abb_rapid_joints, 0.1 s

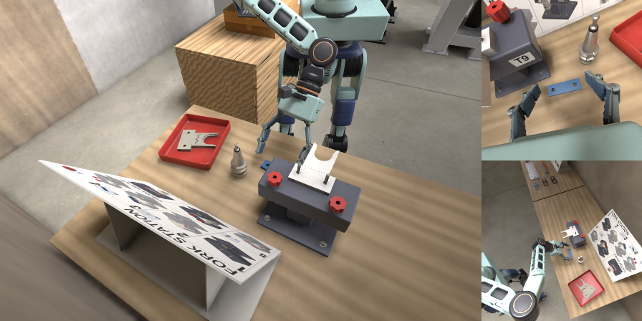R joints 67 83 65 125 38 -71 -74, 549 -162 55, 55 -33 -76, -52 -86 0, 106. Torso joints 438. Camera 1001 -170 579, -63 -13 -76, -13 99 -7
MoveAbsJ [67.0,83.1,64.6,124.7,37.8,-70.9,-74.2], vmax, fine, tool0;
g_MoveTo 106.2;
Set_torso [437.6];

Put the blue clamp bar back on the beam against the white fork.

MoveAbsJ [66.3,84.3,63.4,123.8,35.6,-71.3,-73.3], vmax, fine, tool0;
